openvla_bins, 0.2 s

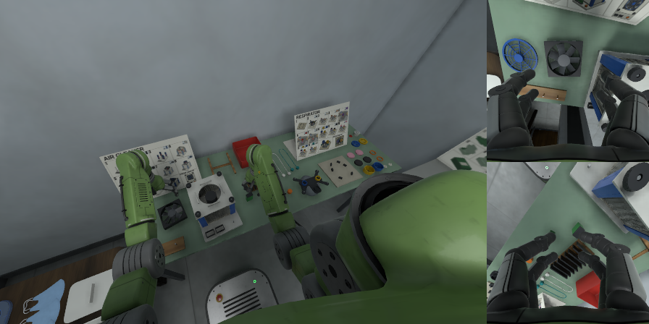R 56 130 804, 0 61 79, -92 -32 24, 35, tips 18 -26 147, 18 25 146, -18 25 146, -18 -25 146. L -367 159 762, 1 62 78, 86 -41 31, 101, tips 18 59 147, 18 -58 147, -18 -59 147, -18 59 147. Base. Head -21 52. Camera 886, 0 -62 -78

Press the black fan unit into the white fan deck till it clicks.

141 126 133 126 127 128 70 128 128 128 128 128 128 128 128 128 128 128 128 122 151 152 130 126 125 255 128 135 127 128 120 127 128 121 127 128 135 127 128 128 128 128 128
